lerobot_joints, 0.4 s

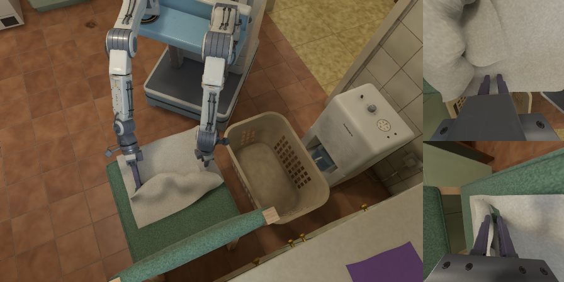R joints -18 76 65 -60 -15 -43, 942 80 510, 61 42 -67, -55 -38 -74, 16. L joints 13 58 90 0 32 -58, 751 292 500, 0 0 -100, -71 -71 0, 16. Torso joints 429. Camera 1167 431 1606, -42 -12 -90, -36 93 4
{"right_j1.pos": -17.5, "right_j2.pos": 75.7, "right_j3.pos": 65.1, "right_j4.pos": -59.9, "right_j5.pos": -14.7, "right_j6.pos": -42.7, "right_grip.pos": 20, "left_j1.pos": 12.9, "left_j2.pos": 58.4, "left_j3.pos": 89.7, "left_j4.pos": 0.2, "left_j5.pos": 31.9, "left_j6.pos": -58.2, "left_grip.pos": 20, "t1.pos": 429.2}

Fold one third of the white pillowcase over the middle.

{"right_j1.pos": -18.2, "right_j2.pos": 77.8, "right_j3.pos": 59.8, "right_j4.pos": -70.5, "right_j5.pos": -12.9, "right_j6.pos": -31.4, "right_grip.pos": 20, "left_j1.pos": 13.6, "left_j2.pos": 60.0, "left_j3.pos": 86.5, "left_j4.pos": 0.0, "left_j5.pos": 33.3, "left_j6.pos": -58.7, "left_grip.pos": 20, "t1.pos": 428.8}
